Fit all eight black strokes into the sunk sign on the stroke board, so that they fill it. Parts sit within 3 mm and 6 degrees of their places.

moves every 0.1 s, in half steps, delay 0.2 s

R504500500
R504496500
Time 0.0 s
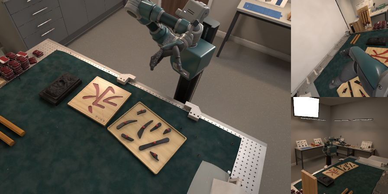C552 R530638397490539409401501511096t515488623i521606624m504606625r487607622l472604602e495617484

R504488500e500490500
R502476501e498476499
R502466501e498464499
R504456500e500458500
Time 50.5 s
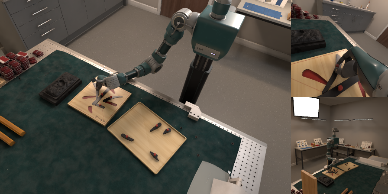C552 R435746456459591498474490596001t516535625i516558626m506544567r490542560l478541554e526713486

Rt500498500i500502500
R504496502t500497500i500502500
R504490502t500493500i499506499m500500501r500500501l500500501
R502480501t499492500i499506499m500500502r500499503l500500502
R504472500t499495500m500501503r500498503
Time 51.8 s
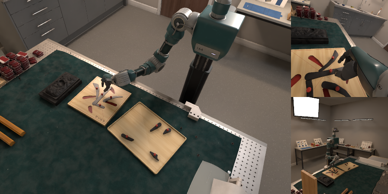C552 R451735447465593491452491587014t515527625i515567625m507545572r490540566l478541558e531715490

R605500435507456490500m500499501e532506512
R605500435506456492500e529506508
R606500433508456492500e525506502
R606500433508454492500e521504496
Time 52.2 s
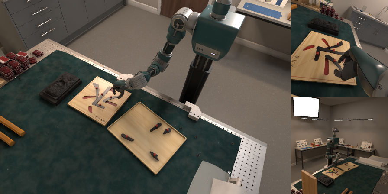C552 R470735434474596485429492570013t515527625i515567625m507544573r490540566l479539559e539717493

R606500433510454491500e517504492
R606500433510456491500e515502485
R606500433510456493500e514502478
R606500433509456495500e514502473
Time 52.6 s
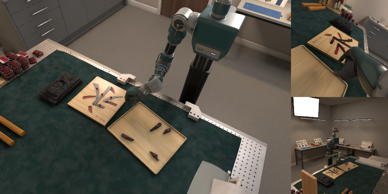C552 R495735419486598485409493540013t515527625i515567625m507543574r490540566l479539559e543718493

R606500433511456496500e514504469
R607500431511456496500e514502463
R607502431510454498500
R606504433512456499500
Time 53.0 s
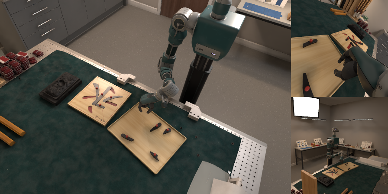C552 R516735405493599489401494510013t515527625i515567625m507543574r490540566l479539559e546718487

R602508438511458500500
R593512442509462500500e516496459
R575516452507468499500
R557514464504476500500
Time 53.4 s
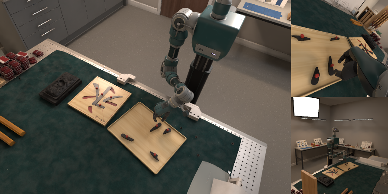C552 R538736392495600496402494479013t515527625i515567625m507543574r490540566l479539559e551718478

R538512477503484499500
R523506488502492501500
R511502496500496500500
hold
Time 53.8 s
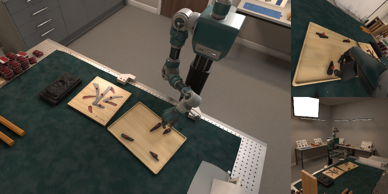C552 R548739386496600499407496464013t515527625i515567625m507543574r490540566l479539559e553717473

hold
hold
R500514500500502500500
R500526500
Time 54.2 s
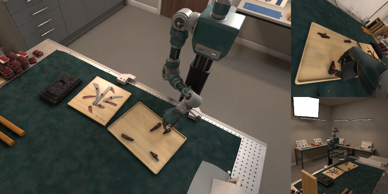C552 R549739385496600498407496463013t515527625i515567625m507543574r490540566l479539559e553717473

R502530501
R502524501t500503500i500497500
R502520501499500502500t500506500i500495500
R502512501i500495500
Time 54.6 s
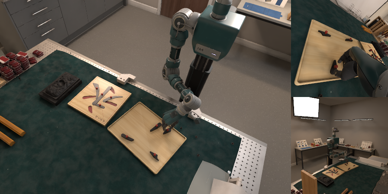C552 R549743385496600499407496464013t515527625i515567625m507543574r490540566l479539559e554717474

R502506501t500505500i500495500
Rt500505500i501495500
Rt500505500i501494500
Rt500501500
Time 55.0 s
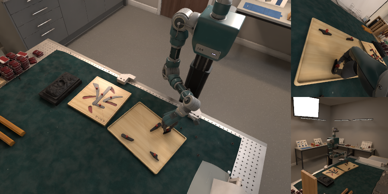C552 R548746385495600498407495464003t515534625i515561626m507543574r490540566l479539559e554718474

Rt500504498i500495498
Rt501508497i501492497m500500497r500500497l500500497
Ri501494497
Ri501494498m500500497r500500497
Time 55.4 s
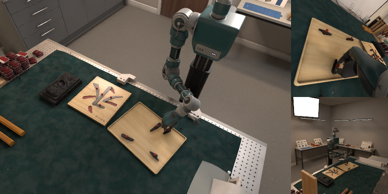C552 R548746385495600498407495464001t515535625i516558626m507543574r490540566l479539559e554718474

Rt500505499i500495499m500500497r500500497l500500498
Rm500500497r500501498l500501498
R502494501i501495499
R502490501r500501499
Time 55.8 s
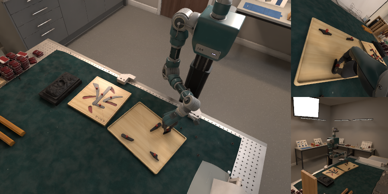C552 R548746385495600498407495464001t515536624i516559626m507544569r490540562l479539556e554718475

R503480499
R503472499e494498489
R502466501
R501466503
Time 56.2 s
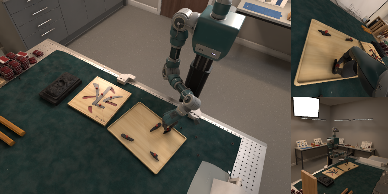C552 R548743385495600498407495464001t515535625i516558626m507544568r490541560l479540555e554718474

R502470501
R503478499
R502488501
R502494501
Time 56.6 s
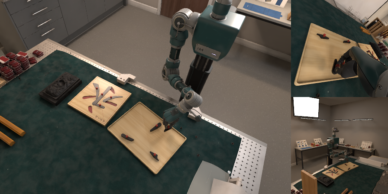C552 R548737385495600498407495464001t515535625i516558626m507544568r490541560l479540555e553717472

hold
hold
Rt501506498
hold
hold
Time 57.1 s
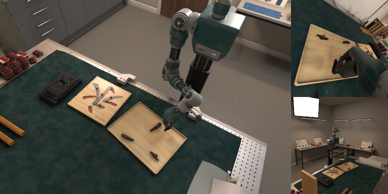C552 R548736385495600498407495464001t515535625i516558626m507544568r490541560l479540555e553717471

R491496505500496500500
R474494508500492500500
R449492517500484500500
R427492523500476500500
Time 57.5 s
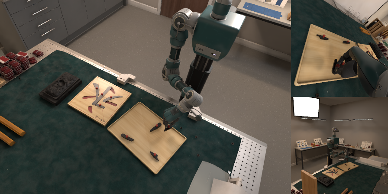C552 R548736385496600498407495463001t515536624i516558626m507544568r490541560l479540555e553717472

R402494529499468502500e408492560
R388496532497464501500e394482573
R380496535498462499500e390470581
R380498535500460500500
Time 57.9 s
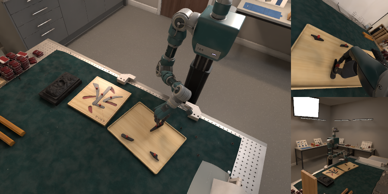C552 R533735389496600498414495449001t515536624i516558626m507544568r490541560l479540555e540717480

R383498534499460502500t502506499i501494498
R383498534497460501500t502507499i501493498
R380498535498462499500t502508498m500500499r499501499l500500499
R380500535500462500500i501492497m500501498r499501498l500501498
